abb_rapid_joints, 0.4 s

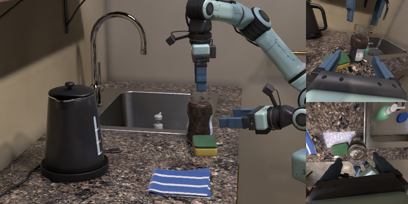R joints 60 21 85 77 -41 100 -127, 346 -293 351, -3 2 -100, -59 -81 0, 93. L joints -45 28 -12 130 142 49 3, 308 -196 259, 40 -90 -17, -91 -41 0, 94. Torso joints 286. Camera 1319 860 716, -55 -79 -27, -82 57 0
T_ROB_R: MoveAbsJ [59.6,20.7,85.1,77.2,-41.3,100.2,-127.3], vmax, fine, tool0;
T_ROB_R: g_MoveTo 92.7;
T_ROB_L: MoveAbsJ [-45.0,27.5,-12.2,130.3,141.7,49.5,3.4], vmax, fine, tool0;
T_ROB_L: g_MoveTo 94.0;
Set_torso [285.7];

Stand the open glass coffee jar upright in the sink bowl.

T_ROB_R: MoveAbsJ [62.9,21.2,85.6,82.1,-41.3,95.5,-126.8], vmax, fine, tool0;
